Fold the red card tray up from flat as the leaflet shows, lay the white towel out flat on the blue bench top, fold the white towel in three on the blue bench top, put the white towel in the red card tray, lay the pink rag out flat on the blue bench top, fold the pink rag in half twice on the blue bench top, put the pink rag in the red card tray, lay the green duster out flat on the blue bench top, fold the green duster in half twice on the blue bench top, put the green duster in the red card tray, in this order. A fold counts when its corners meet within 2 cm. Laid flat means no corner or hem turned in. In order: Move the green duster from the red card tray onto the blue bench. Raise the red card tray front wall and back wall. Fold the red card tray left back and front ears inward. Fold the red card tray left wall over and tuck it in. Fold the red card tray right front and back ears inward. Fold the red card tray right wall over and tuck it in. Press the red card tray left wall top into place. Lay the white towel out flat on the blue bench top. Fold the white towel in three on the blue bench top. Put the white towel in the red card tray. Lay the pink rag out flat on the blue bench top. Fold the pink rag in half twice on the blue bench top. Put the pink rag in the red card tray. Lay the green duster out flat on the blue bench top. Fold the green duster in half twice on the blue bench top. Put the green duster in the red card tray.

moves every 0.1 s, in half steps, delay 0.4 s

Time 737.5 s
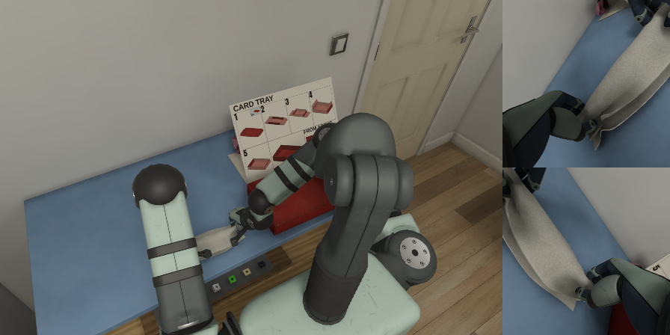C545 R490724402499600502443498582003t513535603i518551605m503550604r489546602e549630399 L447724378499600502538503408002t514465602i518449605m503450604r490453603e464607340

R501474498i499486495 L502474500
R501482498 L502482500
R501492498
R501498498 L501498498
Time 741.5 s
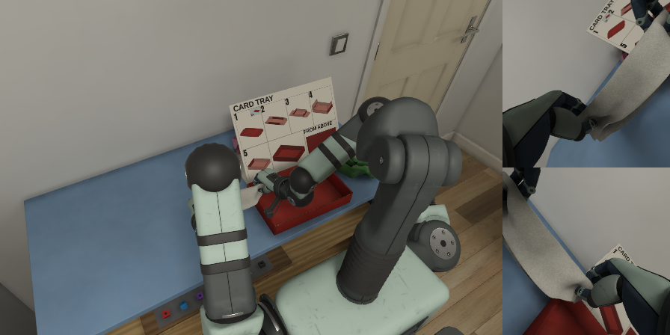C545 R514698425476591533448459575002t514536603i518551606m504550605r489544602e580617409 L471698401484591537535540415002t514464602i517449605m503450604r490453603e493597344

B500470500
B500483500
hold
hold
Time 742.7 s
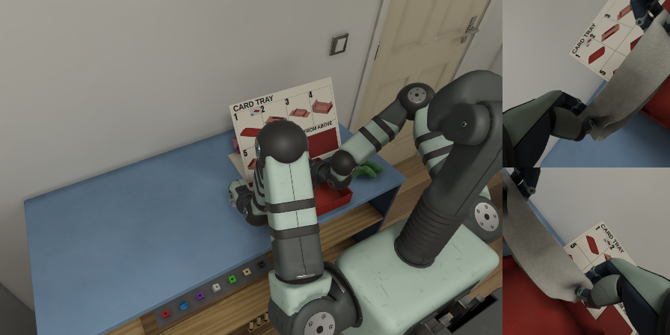C545 R535698437476591533448459575002t514536603i518551606m504550605r489544602e602617421 L493698413484592537535540416002t514464602i517449605m503450604r490453603e515597356

hold
Le476502496
Le439504486
Le415510480
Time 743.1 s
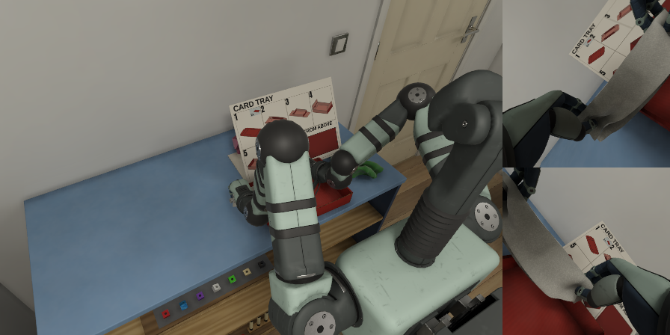C545 R535698437476591533448459575002t514536603i518551606m504550605r489544602e602617421 L493698413484592537535540416002t514464602i517449605m503450604r490453603e515597356

Le408518478
Le410526477
Le414534476
Le418542477
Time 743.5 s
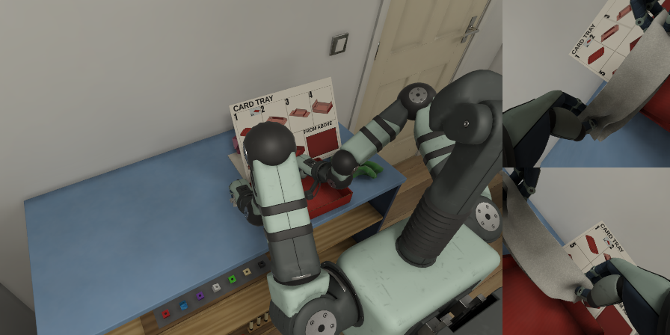C545 R535698437476591533448459575002t514536603i518551606m504550605r489544602e602617421 L493698413484592537535540416002t514464602i517449605m503450604r490453603e504597353

Le424548478
Le431552478
Le435558479
Le441560480
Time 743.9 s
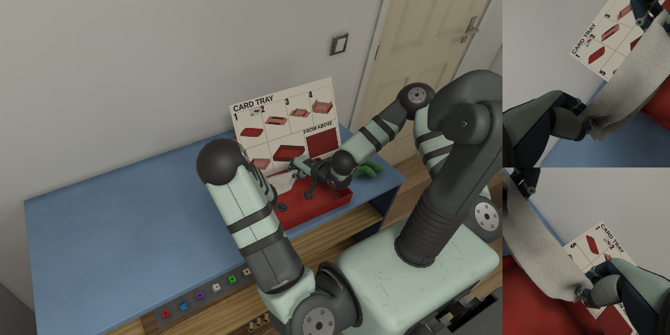C545 R535698437476591533448459575002t514536603i518551606m504550605r489544602e602617421 L493698413484592537535540416002t514464602i517449605m503450604r490453603e486604348

Le450560482
Le470540489
hold
hold
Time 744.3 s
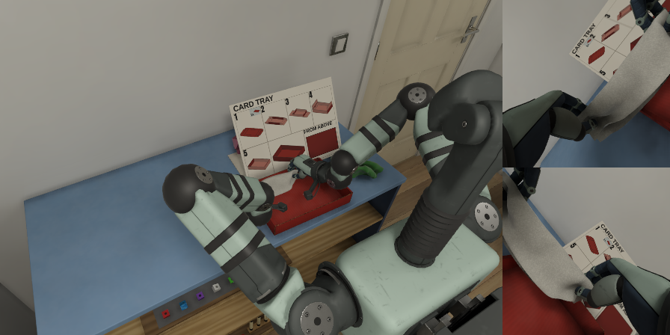C545 R535698437476591533448459575002t514536603i518551606m504550605r489544602e602617421 L493698413484592537535540416002t514464602i517449605m503450604r490453603e472616343

hold
R528502505 L529502509
R555506513 L554506517502500500500
R569506520502502501500 L566504525
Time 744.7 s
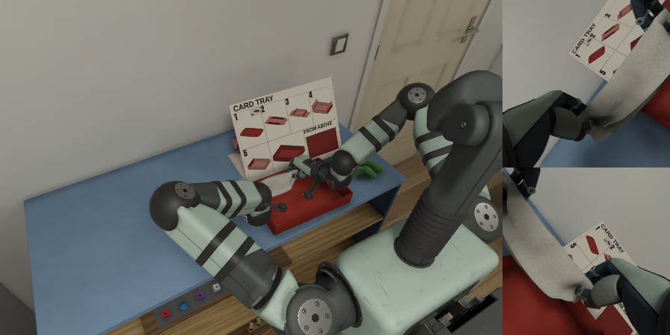C545 R535698437476591533448459575002t514536603i518551606m504550605r489544602e602617421 L493698413484592537535540416002t514464602i517449605m503450604r490453603e468621342

R569504520 L566502527502500501500
R562506517 L563504519e578494563
R555514513502500501500 L558508510502500501500e590484556
R549522508 L551516508502500501500e595488548
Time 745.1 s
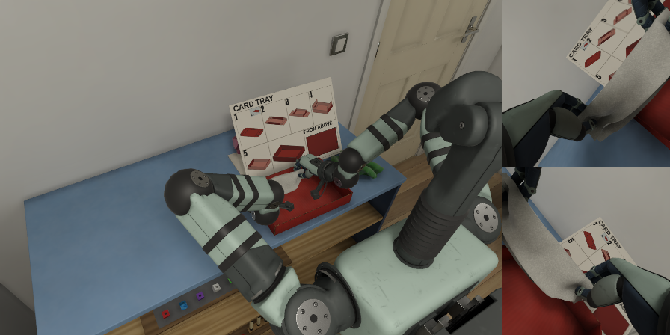C545 R544699440477591534448459575002t514536603i518551606m504550605r489544602e612618424 L501699417485591538535541416002t514464602i517449605m503450604r490453603e478620353

R546526503502498501500 L549522506504500501500e594500545
R534526498503498503500e595574493 L539526500504500501500e583510537
R528528495505500503500e575584494 L532530496505500503500i499512495e576518530
R521528495 L523532492e568520524
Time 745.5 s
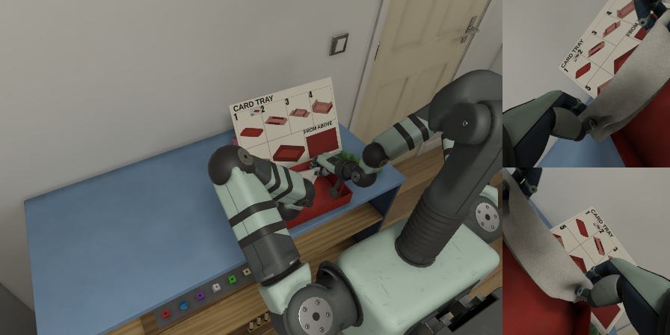C545 R557702444476590535449457575002t514536603i518551606m504550605r489544602e634625425 L514701421484591539535542416002t514464602i517449605m503450604r490453603e497617366

R515528492 L516532488
R508526490502500501500 L509530487502500500500
R505528488503500503500 L505530488
R504522493 L501526489
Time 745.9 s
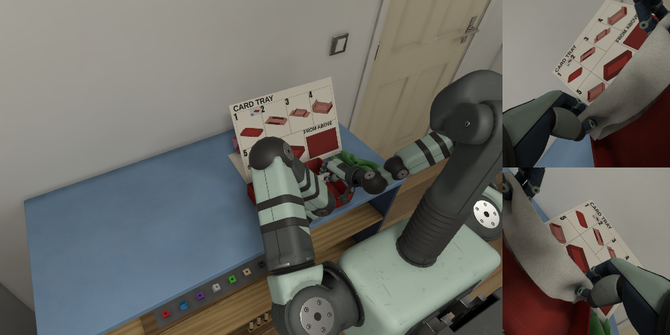C545 R564709444475590537450455574002t514536603i518551606m504550605r489544602e650640424 L522708421482589542534545417002t514464602i517449605m503450604r490453603e515620373

R501516496 L500520494
R500512498 L499514496
R498508500502500500500 L498510499
R495506503 L497508503
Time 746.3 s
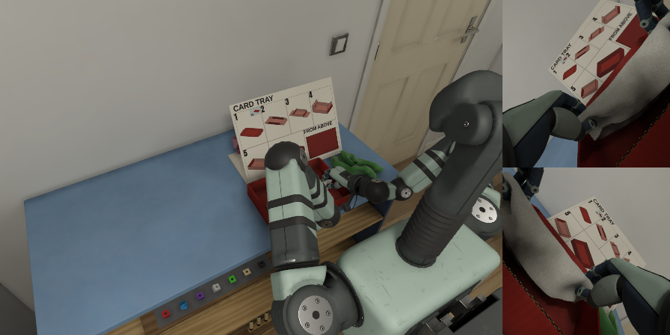C545 R566715442474589537450454574002t514536603i518551606m504550605r489544602e648649426 L523714419483589542534546418002t513464602i516449605m503450604r490453603e520627376

R491506506 L493506506502500500500
R490506511 L492504508
R491504513502500501500 L490504511502500501500e482506501
R493504512 L491504513
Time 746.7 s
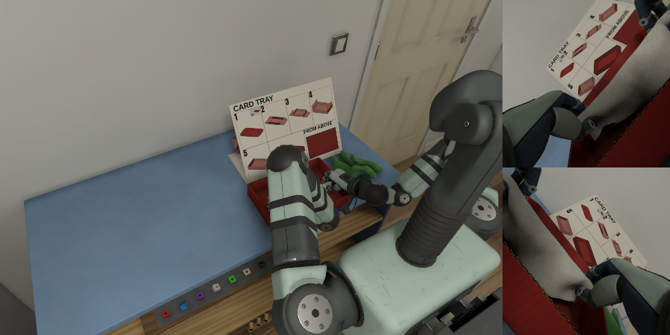C545 R566718443474589538450454573002t514536603i518551606m504550605r489544602e646651426 L523717420483589542534546418002t513464602i516449605m503450604r490453603e520629377

R492506510500500500500 L492506510500500500500
R490506511 L492508510e477504498
R493506512 L492508510500500498500e470506497
R496504507 L494504508
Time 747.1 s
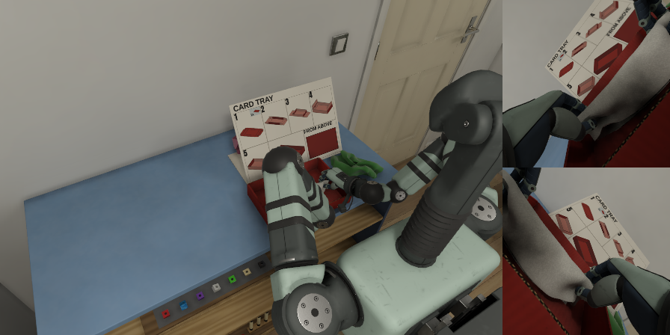C545 R564719446474588539450453573002t514536603i518551606m504550605r489544602e644650427 L521719423482588543534547418002t513464602i516449605m503450604r490453603e518631377

hold
R500500498
hold
hold
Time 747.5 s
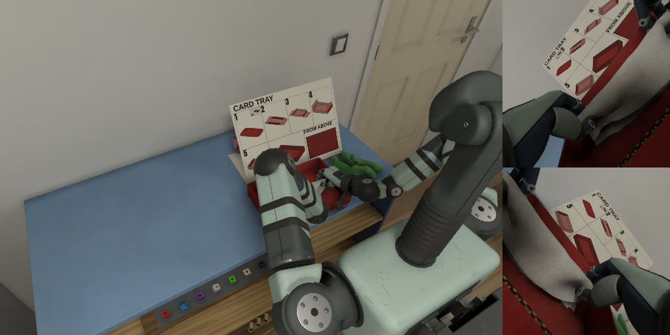C545 R562721449474588539450453573002t514536603i518551606m504550605r489544602e643649427 L519720426483589543534546418002t513464602i516449605m503450604r490453603e513631377

L499500496
hold
L499500496
L499500494
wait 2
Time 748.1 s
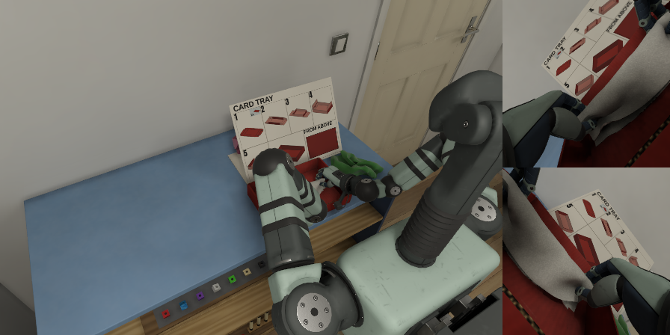C545 R562721450474588539450453573002t514536603i518551606m504550605r489544602e643649427 L519720426483589543534546418002t513464602i516449605m503450604r490453603e513631377

R498490499 L498488499
R494480500 L498478500
R496476501 L500472500
R498474500 L500472500
R500478500 L498478500
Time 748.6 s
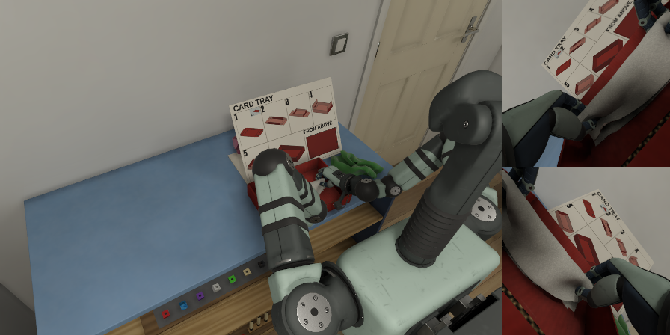C545 R562721450474588539450453573002t514536603i518551606m504550605r489544602e644648427 L519720426483589543534546418002t513464602i516449605m503450604r490453603e513631376

R500484500498500499500 L498486500
R501492496 L499494496498500500500
R502500491 L502500491
R505506488 L504506491
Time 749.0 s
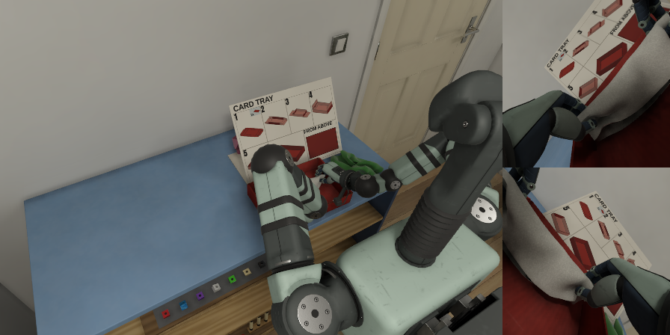C545 R561715451474588539450453573002t514536603i518551606m504550605r489544602e646645426 L519715426483589543534546418002t513464602i516449605m503450604r490453603e512626375

R507510486 L505512488
R507512486498500499500 L505512486498500499500
R505512486497500497500 L507510486
R503510487497500497500 L506510484498500499500
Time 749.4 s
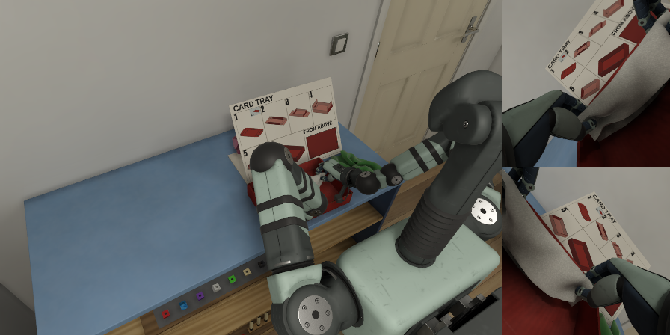C545 R562715450474589538450454574002t514536603i518551606m504550605r489544602e647644426 L519714426483589542534545418002t513464602i516449605m503450604r490453603e512625374

R505512486497500497500 L506510482496500499500
R507510486498500499500 L506508484495500497500
R507508486496500499500e508508498 L507508486495500497500e492508502
R507506486495500497500 L504508484495500497500
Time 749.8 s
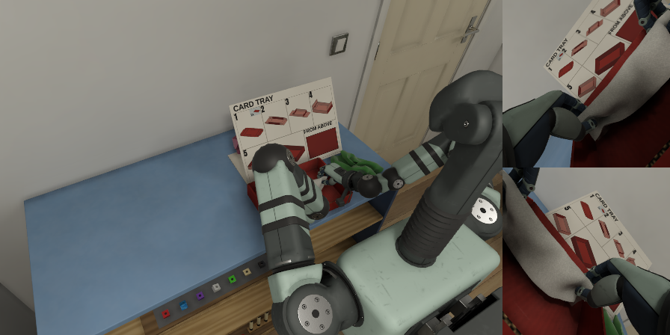C545 R563717448475590536449456574002t514536603i518551606m504550605r489544602e647645426 L520717424483590541534544417002t513464602i516449605m503450604r490453603e513628375

R507506486495500495500 L504506484493500498500
R505508486495500495500 L505506486493500498500
R505506486493500496500 L505506488493500498500
R507506486493500496500 L507508488493500498500
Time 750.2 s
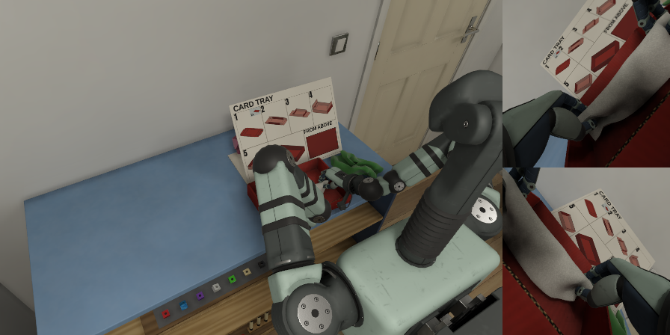C545 R565719445477591533449459576002t514536603i518551606m504550605r489544602e648646425 L522719421485592537535540415002t513464602i516449605m503450604r490453603e512628376

R507506486495500495500 L507506486493500498500
R504502491
hold
hold
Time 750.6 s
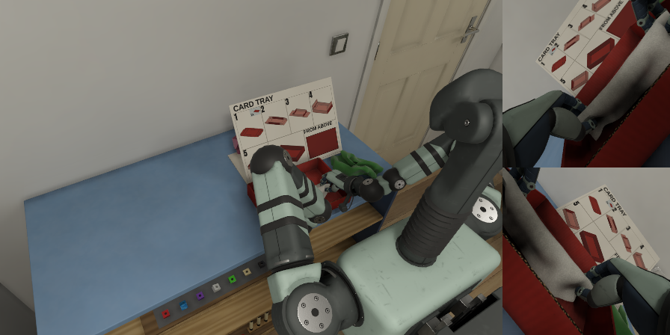C545 R566721443480594529447465577002t514536603i518551606m504550605r489544602e648645425 L523721419487594532535535413002t513464602i516449605m503450604r490453603e512628375

hold
hold
R496500501 L496500501
R494502508 L493502506
R494504510 L492504510
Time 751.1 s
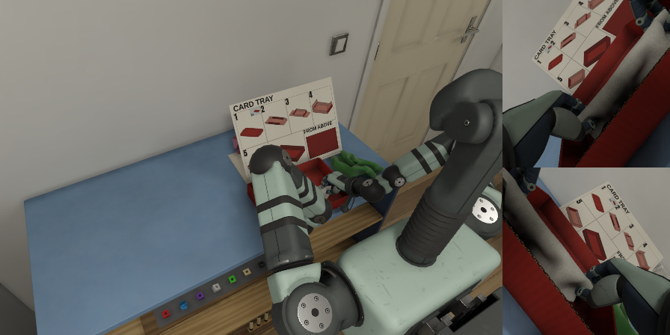C545 R567722441481594527447467578002t514536603i518551606m504550605r489544602e648644425 L524722417487595530536533412002t513464602i516449605m503450604r490453603e511628375

R494504510 L493502512
R491502513 L491500515
R490500517502500501500 L490498517502500500500
R488496517 L488498517504500501500
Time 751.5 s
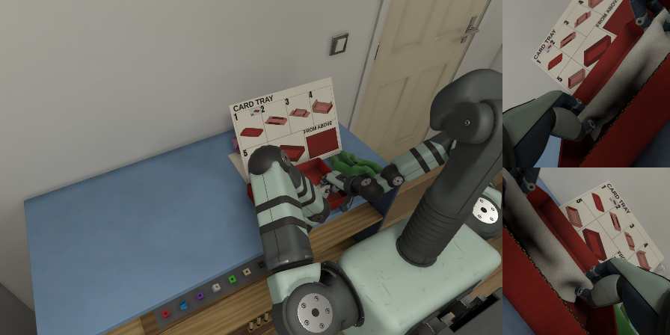C545 R566722443481594527447467578002t514536603i518551606m504550605r489544602e647644426 L523722419487595530536533412002t513464602i516449605m503450604r490453603e510628375

R488496517502500501500 L485500516
R488496517502500501500 L485500516502500501500
R489496515502500501500 L488498517504500501500
R494496508502500501500 L492498510
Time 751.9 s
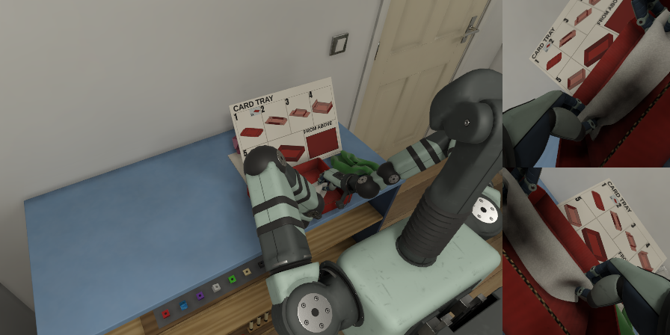C545 R564723447481594528447466578002t514536603i518551606m504550605r489544602e645644426 L521722423487594531536534413002t513464602i516449605m503450604r490453603e508628375

R498498500
hold
hold
hold
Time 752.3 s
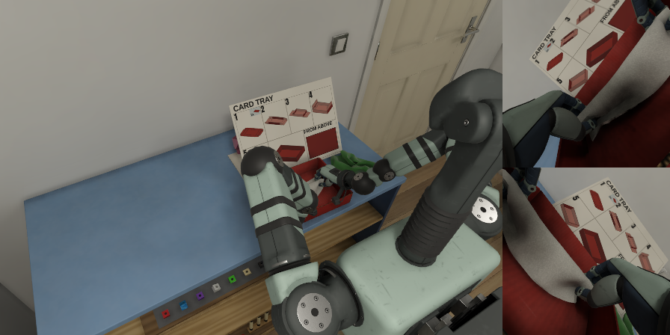C545 R561722451480593530447464577002t514536603i518551606m504550605r489544602e643643427 L518723427486593533535536414002t513464602i516449605m503450604r490453603e507628374

R500490498502500501500 L501490496502500500500
R500482498505500503500 L503482495504500501500
R500480498505500505500 L501478496507500502500
R499482496505500505500 L500478498507498504500
R496488501507500502500 L497484503507498504500
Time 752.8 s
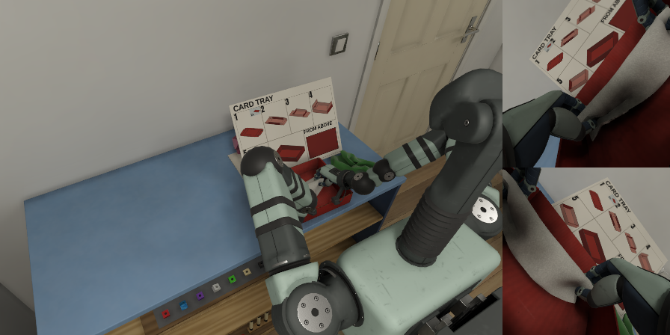C545 R561722451480593530447464577002t514536603i518551606m504550605r489544602e644643427 L518722427486593533535536414002t513464602i516449605m503450604r490453603e507627374

R493494506507500502500 L495494505507500502500
R492498510507500504500e497512505 L493498506507500502500
R492498510505500505500 L491496506507500502500
R495498512 L492498510
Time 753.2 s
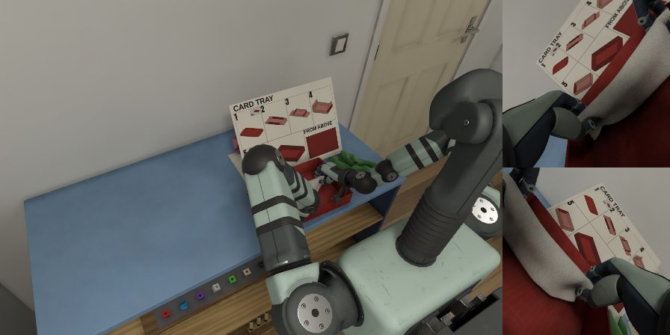C545 R561718451477591533449459575002t514536603i518551606m504550605r489544602e645643426 L518718427484591538535541416002t513464602i516449605m503450604r490453603e508627374

R492498510 L491500513
R491500513 L490500511
R493500512 L490498511
R498500507 L493498506
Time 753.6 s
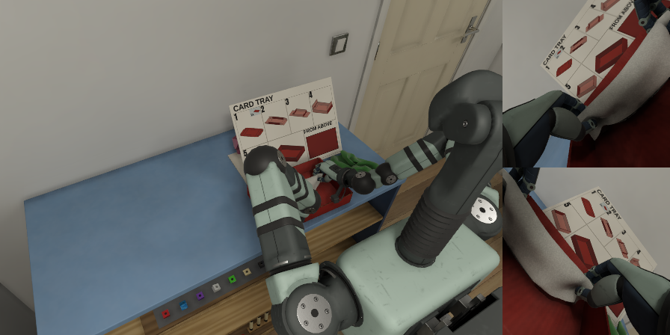C545 R560718454474589537450455574002t514536603i518551606m504550605r489544602e644644427 L517717430483589542534545418002t513464602i516449605m503450604r490453603e508628374

hold
hold
hold
hold
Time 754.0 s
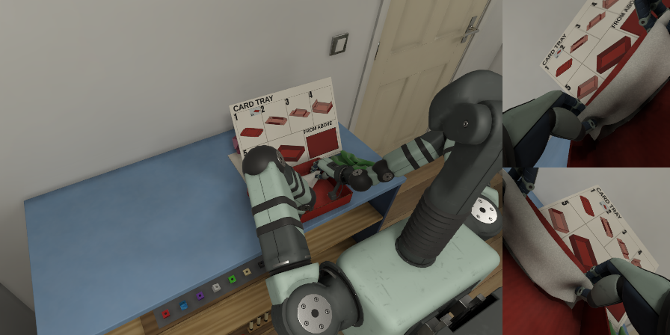C545 R558718457474589537450455574002t514536603i518551606m504550605r489544602e642644427 L515718433483589542534545418002t513464602i516449605m503450604r490453603e508627374

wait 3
R499498496
hold
hold
R500498498
hold
R500494498 L500494498
